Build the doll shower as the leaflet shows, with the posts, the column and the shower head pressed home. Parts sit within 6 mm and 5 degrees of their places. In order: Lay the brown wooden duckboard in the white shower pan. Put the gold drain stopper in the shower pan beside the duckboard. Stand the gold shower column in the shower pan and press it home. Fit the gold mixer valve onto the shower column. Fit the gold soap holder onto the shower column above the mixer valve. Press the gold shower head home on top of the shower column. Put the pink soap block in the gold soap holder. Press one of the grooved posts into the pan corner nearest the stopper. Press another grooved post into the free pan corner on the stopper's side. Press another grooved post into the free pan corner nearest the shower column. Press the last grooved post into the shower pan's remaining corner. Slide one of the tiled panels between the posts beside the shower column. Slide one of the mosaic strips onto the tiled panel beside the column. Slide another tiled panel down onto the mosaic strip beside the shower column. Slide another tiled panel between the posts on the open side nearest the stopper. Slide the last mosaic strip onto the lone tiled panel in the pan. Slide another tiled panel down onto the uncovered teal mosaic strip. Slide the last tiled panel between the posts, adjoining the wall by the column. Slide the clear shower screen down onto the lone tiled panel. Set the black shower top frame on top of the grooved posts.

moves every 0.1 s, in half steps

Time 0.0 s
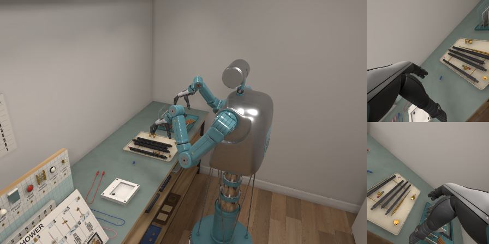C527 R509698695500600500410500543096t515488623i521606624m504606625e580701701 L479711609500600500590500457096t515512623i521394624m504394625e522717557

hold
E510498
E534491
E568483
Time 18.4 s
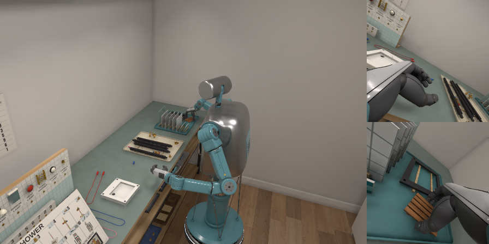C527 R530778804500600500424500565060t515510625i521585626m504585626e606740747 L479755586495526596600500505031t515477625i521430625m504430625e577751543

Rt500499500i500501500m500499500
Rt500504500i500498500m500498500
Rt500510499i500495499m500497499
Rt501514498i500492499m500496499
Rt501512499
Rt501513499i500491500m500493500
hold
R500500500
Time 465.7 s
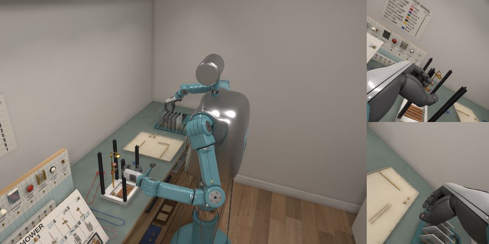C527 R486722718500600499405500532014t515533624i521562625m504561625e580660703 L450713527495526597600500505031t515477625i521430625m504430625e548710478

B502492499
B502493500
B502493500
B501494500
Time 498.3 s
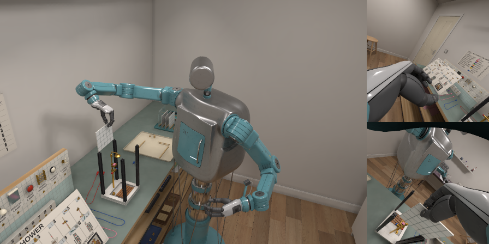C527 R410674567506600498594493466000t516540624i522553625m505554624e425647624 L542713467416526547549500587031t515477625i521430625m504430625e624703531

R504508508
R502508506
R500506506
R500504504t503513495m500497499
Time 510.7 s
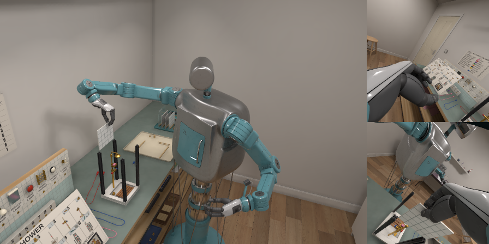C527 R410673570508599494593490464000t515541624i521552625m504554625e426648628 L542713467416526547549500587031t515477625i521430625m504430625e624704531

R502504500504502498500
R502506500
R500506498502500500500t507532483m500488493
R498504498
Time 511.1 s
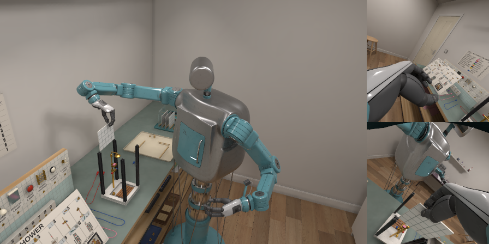C527 R411675570510599497592490463000t515541624i521552625m504554625e425648627 L542713467416526547549500587031t515477625i521430625m504430625e624704531

hold
hold
hold
R500500500
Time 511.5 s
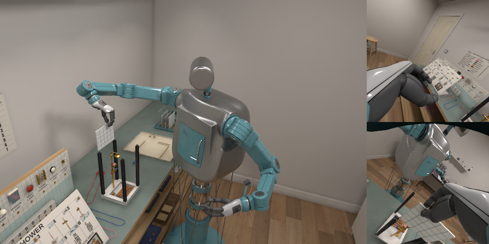C527 R411675570510600497592490463000t516540624i521553625m502553624e425648627 L542713467416526547549500587031t515477625i521430625m504430625e624704531

hold
hold
hold
Rt506534482i498475486
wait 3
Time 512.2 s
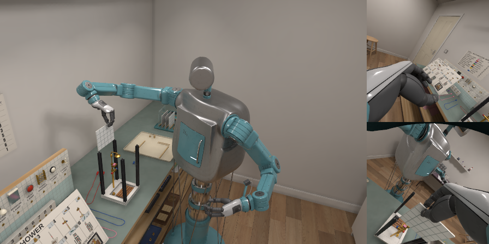C527 R411675570510600497592490463000t515540624i521553625m502553624e425648627 L542713467416526547549500587031t515477625i521430625m504430625e624704531

Rm503488494
hold
hold
R500500500500498500500
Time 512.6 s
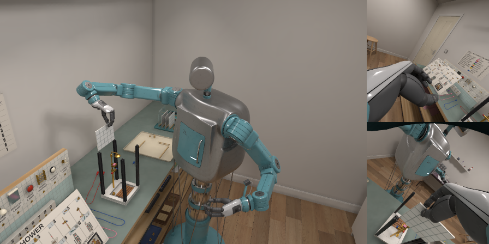C527 R411675570510600497592490463000t515540624i521553625m501552624e425648627 L542713467416526547549500587031t515477625i521430625m504430625e624704531

R500500500500496500500
R500500500502492498500
R500500500502492498500
R500500500502492500500e500492492
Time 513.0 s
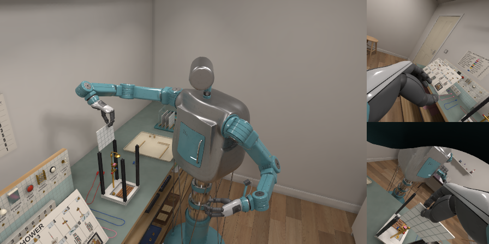C527 R411675570511599499594489468000t515540624i521553625m501552624e425648625 L542713467416526547549500587031t515477625i521430625m504430625e624704531

R500500502502494500500
hold
hold
hold
hold
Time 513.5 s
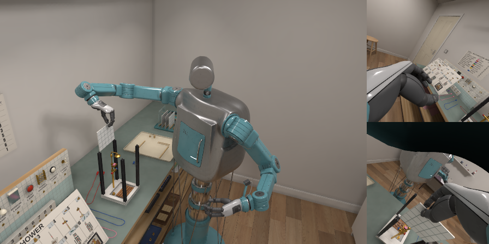C527 R411675570511599500595490470000t515540624i521553625m501552624e425647624 L542713467416526547549500587031t515477625i521430625m504430625e624703531

Rt505534482i498474486m504488493
hold
hold
Rt505534481i498475486m497490494
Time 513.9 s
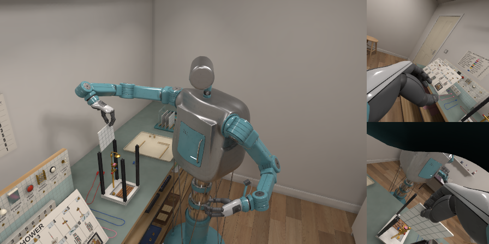C527 R411675570511599500595490470000t516540624i521552625m509552625e425647624 L542713467416526547549500587031t515477625i521430625m504430625e624703531

hold
hold
R500498500498500502500m501489493
R502498500496502502500
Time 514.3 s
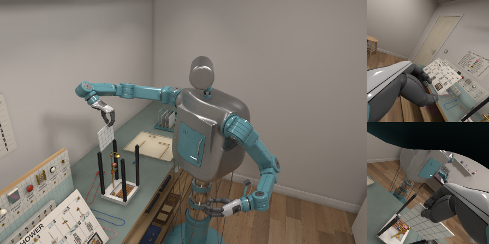C527 R411675570510599499595490470000t515540624i521552625m504553624e425647625 L542713467416526547549500587031t515477625i521430625m504430625e624703531

R502498502496502502500
R500498502496502502500
hold
hold
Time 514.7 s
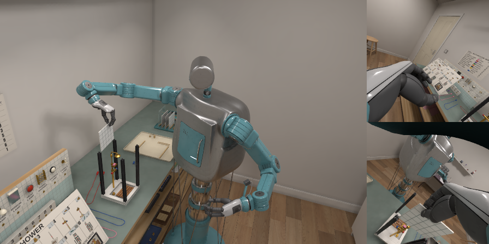C527 R411675570509600497594491469000t515540624i521552625m506553624e425647626 L542713467416526547549500587031t515477625i521430625m504430625e624703531

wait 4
Rt507534481m499488494
hold
hold
R502500500500502500500
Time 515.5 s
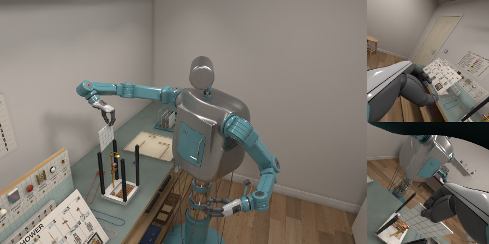C527 R411675570509600497594491468000t515540624i521552625m507553625e425647626 L542713467416526547549500587031t515477625i521430625m504430625e624703531

R502500500500506500500
R500500500500508500500
R500500500500508500500
R500502498500508502500
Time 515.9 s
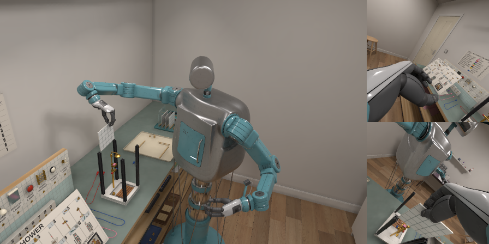C527 R411675570508600497593491463000t515540624i521552625m507553625e426648628 L542713467416526547549500587031t515477625i521430625m504430625e624703531

R500502500500506502500
R500500500500504500500
Rt508534481m498488493
hold
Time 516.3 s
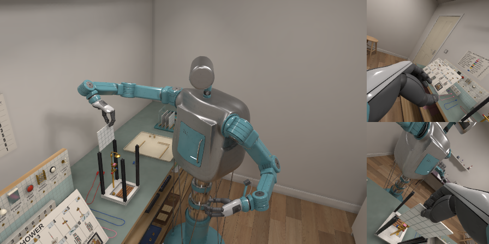C527 R411675570508600497592491461000t515540624i521552625m505553625e426648629 L542713467416526547549500587031t515477625i521430625m504430625e624703531

R500500500
hold
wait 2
Rt507531485i498478488m502490495
Rt507527487i498480490m502491496
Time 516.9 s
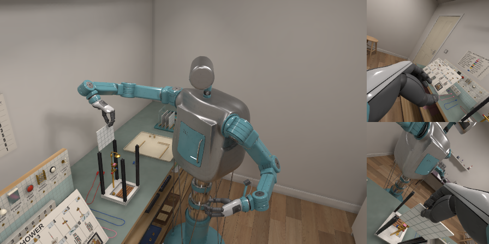C527 R411675570508600497592491461000t515540624i521552625m503553624e426648629 L542713467416526547549500587031t515477625i521430625m504430625e624703531

Rt507525489i498482491m501492496
Rt506524490i498483492m500492496
Rt506522490i498484492m500493496
Rt505522491
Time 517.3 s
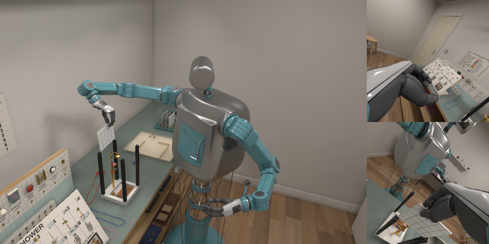C527 R411675570508600497592491461000t516539624i523552625m504553625e426648629 L542713467416526547549500587031t515477625i521430625m504430625e624703531

Rt505521491i498485492
Rt505520492i502485494m500495498
Rt504520492m500497499
Rt502520492i500485493m500497498
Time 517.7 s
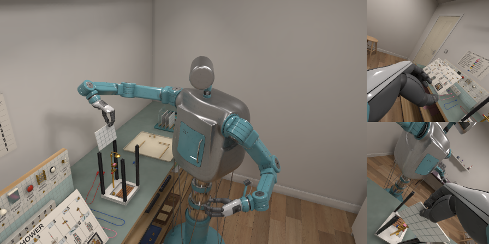C527 R411675570508600497592491461000t519539624i523553625m505552625e426648629 L542713467416526547549500587031t515477625i521430625m504430625e624703531

Ri496485493
Rm500495497
hold
hold
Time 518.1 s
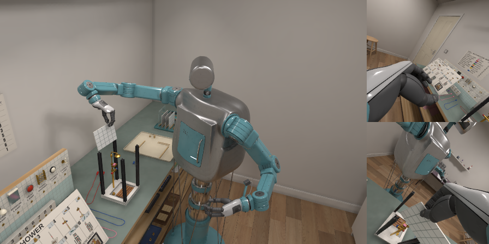C527 R411675570508600497592491461000t517539624i517553625m504551624e426648629 L542713467416526547549500587031t515477625i521430625m504430625e624703531

Ri503486494m500498499
hold
hold
Rt501520492i500485493
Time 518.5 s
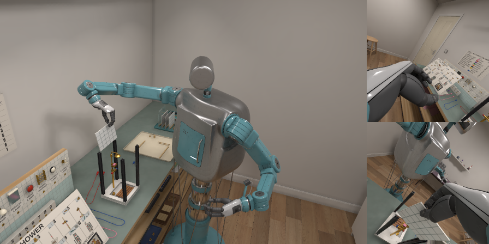C527 R411675570508600497592491461000t517539624i520553625m504552624e426648629 L542713467416526547549500587031t515477625i521430625m504430625e624703531

hold
hold
hold
R500496500
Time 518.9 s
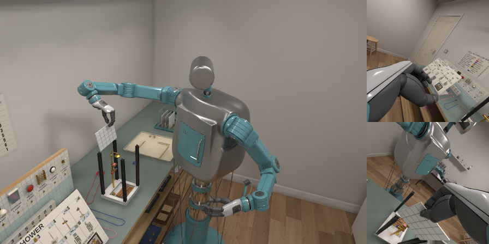C527 R411675570508600497592491461000t517539624i519553625m504553624e426648629 L542713467416526547549500587031t515477625i521430625m504430625e624703531

R500492498
R500486496
R500480496t500519492
R498480496500498500500
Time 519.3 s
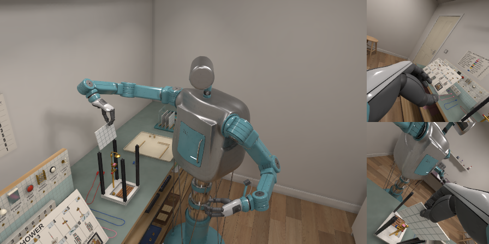C527 R411672569508600497592491461000t517539624i519553625m504553624e426647628 L542713467416526547549500587031t515477625i521430625m504430625e624703531

R498484494500494500500
R498490492500492502500
R496494492500492502500
R496496492500490502500
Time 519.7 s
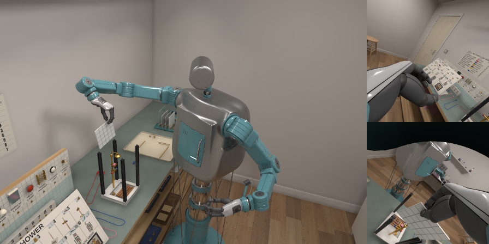C527 R410670568508600497594492466000t516540624i519553625m504553624e425646624 L542713467416526547549500587031t515477625i521430625m504430625e624703531

R495496490500490502500e497486482
R497498490500490502500
R497498490500492502500e497484484
R495500488500494500500
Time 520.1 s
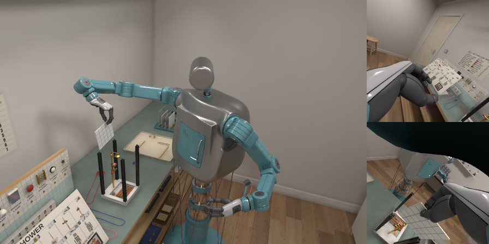C527 R409670566507600498596493472000t516540624i519553625m504553624e424643621 L542713467416526547549500587031t515477625i521430625m504430625e624704531

R495500488500496500500t499519492
R495502490
R497502490
R498500492
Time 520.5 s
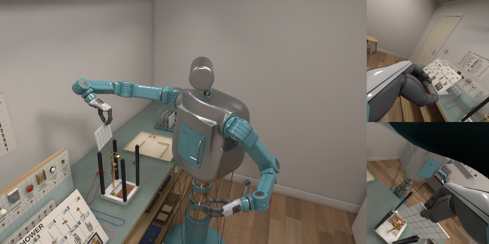C527 R408670564507600498596493474000t516540624i519553625m504553624e424642617 L542713467416526547549500587031t515477625i521430625m504430625e624703531

R498500494
hold
hold
hold
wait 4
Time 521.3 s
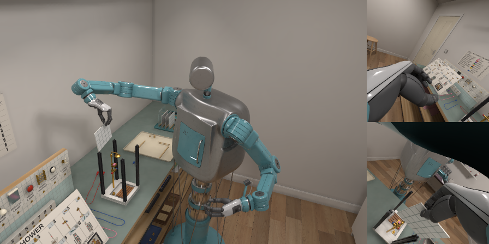C527 R408670563507600498596493474000t516540624i519553625m504553624e424642617 L542713467416526547549500587031t515477625i521430625m504430625e624703531

R502500500500502500500e500492504
hold
R502502502500504500500
R502504502500506500500
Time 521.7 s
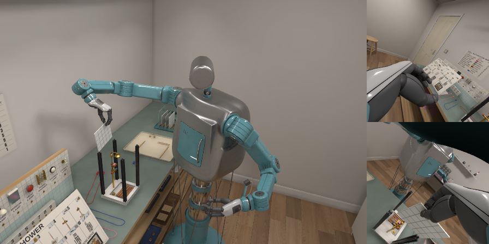C527 R408670563507600498596493473000t516540624i519553625m504553624e424642618 L542713467416526547549500587031t515477625i521430625m504430625e624703531

R502504502500506500500t498519492m500496499
R502506504500504500500
R500506506
R500506506
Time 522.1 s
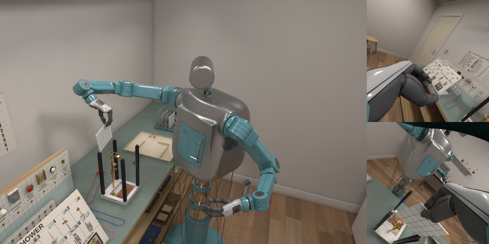C527 R409672564507600498595493470000t515540624i519552625m504554625e424642620 L542713467416526547549500587031t515477625i521430625m504430625e624703531

R502506506
R504506508
R504506508
R502508508
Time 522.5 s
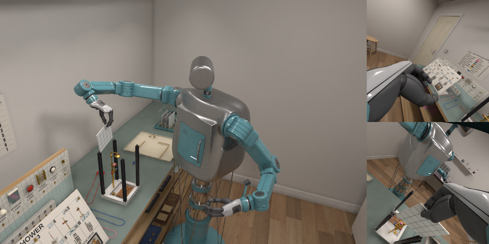C527 R409673565507600498595493470000t515540624i519552625m504554625e425643622 L542713467416526547549500587031t515477625i521430625m504430625e624703531

R502508508
R502506508
R502506508
R502506508
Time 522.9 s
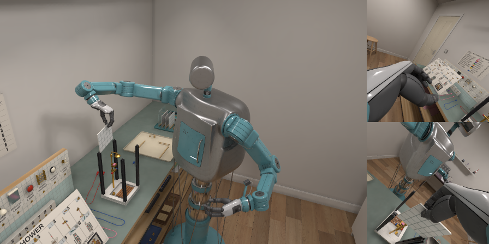C527 R410674567506600498595493470000t514540624i519553625m504554625e425644624 L542713467416526547549500587031t515477625i521430625m504430625e624703531

R502508508
R502508506
R502508506
R502508508
